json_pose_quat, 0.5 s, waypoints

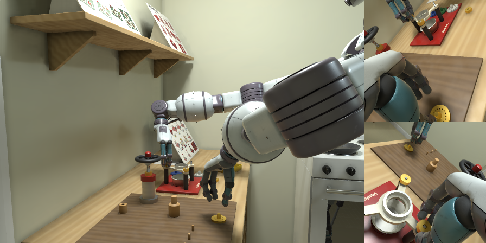R 845 -121 115, 0 0 -100, -44 90 0, 22, tips 21 36 153, 34 78 155, 9 79 155. L 528 151 86, 0 1 -100, -85 53 0, 40, tips 21 -28 153, 34 -88 154, 9 -88 154. Base. Camera 281 1089 457, 37 -92 -12, -93 -37 -1
{"right": {"position": [0.845, -0.121, 0.115], "rotation": [0.000, 0.224, -0.975, 0.000], "gripper": 0.022, "thumb": [0.021, 0.036, 0.153], "index": [0.034, 0.078, 0.155], "middle": [0.009, 0.079, 0.155]}, "left": {"position": [0.528, 0.151, 0.086], "rotation": [0.004, -0.485, 0.875, 0.003], "gripper": 0.040, "thumb": [0.021, -0.028, 0.153], "index": [0.034, -0.088, 0.154], "middle": [0.009, -0.088, 0.154]}, "base": [0.000, 0.000, 0.000]}

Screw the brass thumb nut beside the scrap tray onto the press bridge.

{"right": {"gripper": 0.002, "thumb": [0.023, 0.051, 0.149], "index": [0.033, 0.068, 0.153], "middle": [0.009, 0.071, 0.152]}, "left": {"index": [0.034, -0.087, 0.154]}}
